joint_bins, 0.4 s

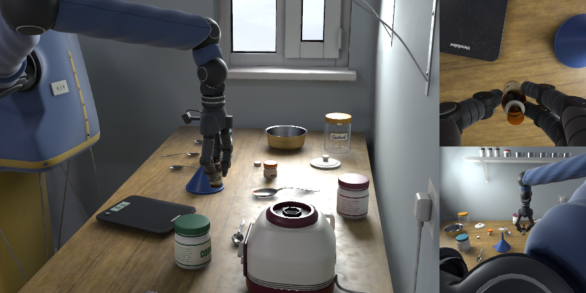R joints 121 41 -120 107 -74 19 66, 747 -262 114, 1 0 -100, 5 100 0, 22, tips 0 -24 176, 15 20 178, -15 20 178. Torso joints 505. Base. Camera 1186 -1564 618, -30 91 -30, 95 30 -2

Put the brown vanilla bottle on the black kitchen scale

151 153 114 172 132 125 152 12 128 128 128 128 128 128 128 128 128 129 128 128 128
